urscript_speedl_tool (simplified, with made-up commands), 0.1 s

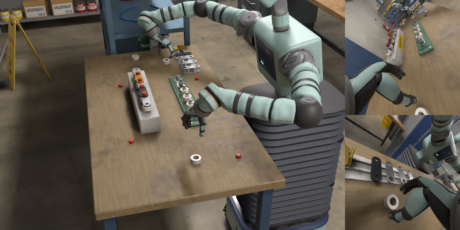R -74 890 1999, 0 100 -1, 84 0 -55, 54, tips 12 6 104, 20 73 105, 6 73 105. L 42 838 1235, 0 100 0, 66 0 -75, 54, tips 13 -6 105, 20 -72 106, 6 -73 105. Base. Camera 936, -2 53 85, 100 4 0

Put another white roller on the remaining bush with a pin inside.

right: speedl(in_tool([0.000, 0.000, 0.000, 0.00, 0.00, 0.00]), a=5)
right: rq_move(83)
right: set_thumb([0.000, 0.000, 0.000])
right: set_index([0.000, 0.000, 0.000])
right: set_middle([0.000, 0.000, 0.000])
left: speedl(in_tool([-0.096, 0.101, 0.023, 0.04, 0.02, -0.68]), a=5)
left: rq_move(83)
left: set_thumb([0.000, 0.000, 0.000])
left: set_index([0.000, 0.000, 0.000])
left: set_middle([0.000, 0.000, 0.000])
set_base([0.000, 0.000, 0.00])
